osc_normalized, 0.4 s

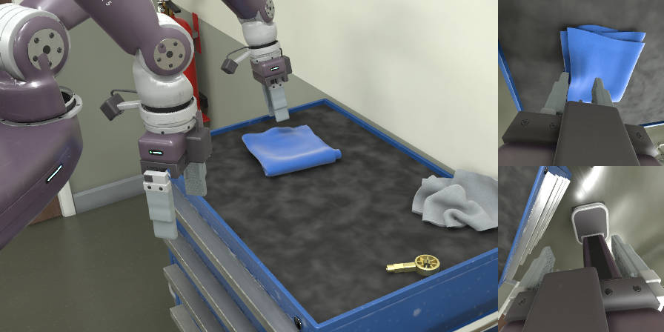R 344 64 225, 0 0 -100, 0 -100 0, 94. L 307 663 81, 19 -7 -98, 56 -81 17, 40. Camera 685 -619 708, -29 82 -49, 95 30 -6

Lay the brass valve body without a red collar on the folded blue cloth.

[0.000, 0.001, 0.000, 0.000, 0.000, 0.000, -1.00, 0.021, 0.006, -0.002, 0.003, 0.136, 0.421, -0.02]
